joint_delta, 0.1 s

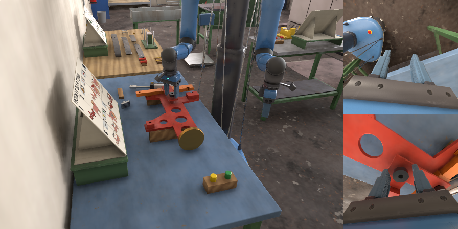R joints -6 -2 106 2 -110 -165, 392 -174 125, -11 2 -99, -13 -99 -1, 50. L joints 16 -3 111 0 -108 -101, 397 309 148, 0 0 -100, 99 10 0, 46. Torso joints 830. Base. Camera 1491 351 765, -76 -36 -54, -43 90 0

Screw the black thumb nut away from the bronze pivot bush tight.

R497487515495518502500 B500500500
